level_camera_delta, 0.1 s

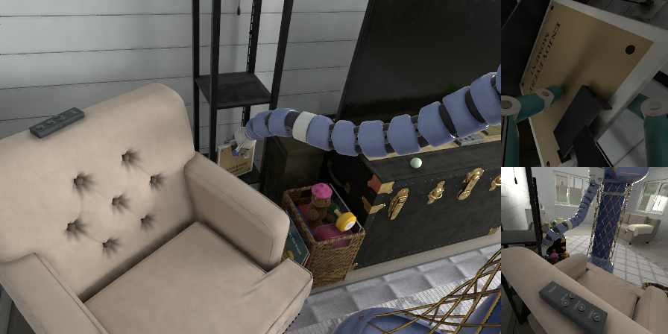R 20 911 1222, -35 79 50, -45 -61 65, 50, tips 0 -37 146, 27 16 146, -27 16 146. Camera 1202, 6 64 77, 100 -9 0

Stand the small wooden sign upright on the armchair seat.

R506505490494500496487t500508499i494496498m506496498
